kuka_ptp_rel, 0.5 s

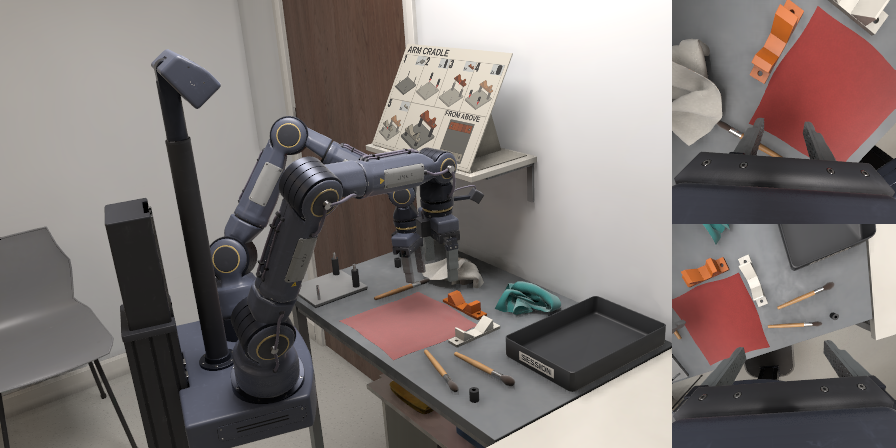R joints -6 19 11 85 -23 83 21, 463 -189 242, 0 0 -100, 0 -100 0, 110. L joints -21 37 -6 90 -16 55 -24, 510 96 95, 6 -6 -100, -75 -66 0, 55. Torso joints 430. Base. Camera -104 -1548 913, 23 91 -35, 95 -28 -11

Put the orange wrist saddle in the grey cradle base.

L: PTP_REL {A1 -0.93, A2 14.39, A3 4.22, A4 -20.50, A5 -1.62, A6 10.65, A7 -10.51}
L: GRIP(58.7)
